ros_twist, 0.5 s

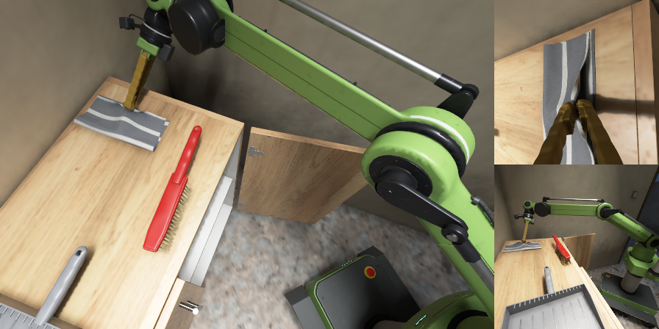R 921 532 832, -29 61 -74, 67 -42 -61, 1. Camera 428 497 1384, 36 -26 -90, -43 -90 9

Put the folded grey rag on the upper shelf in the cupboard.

twist: {linear: {x: 0.003, y: -0.006, z: 0.019}, angular: {x: 0.00, y: -0.02, z: 0.00}}
gripper: {position: 0.016}
